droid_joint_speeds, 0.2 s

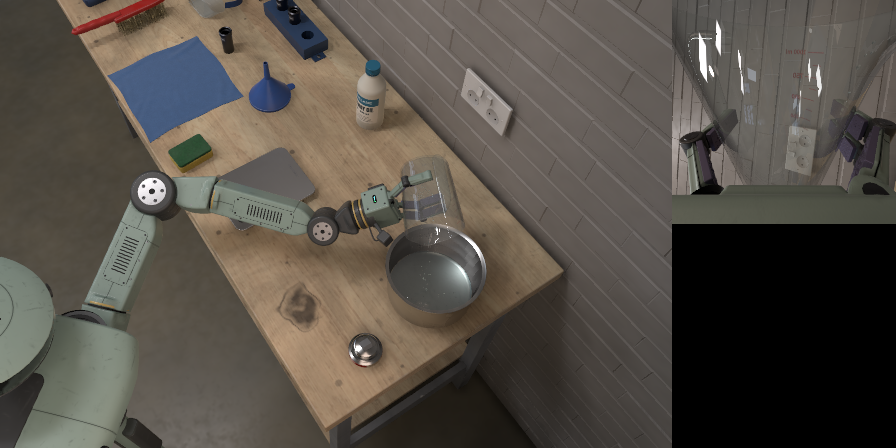R joints 2 110 96 93 30 -35 135, 665 -622 1132, 33 -88 34, 16 -31 -94, 111. Torso joints 539. Camera -87 -581 2198, 51 11 -86, 21 -98 -1

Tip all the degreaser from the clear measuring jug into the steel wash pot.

[0.01, 0.01, 0.02, -0.01, 0.12, 0.00, 0.04, 0.19, 0.000]
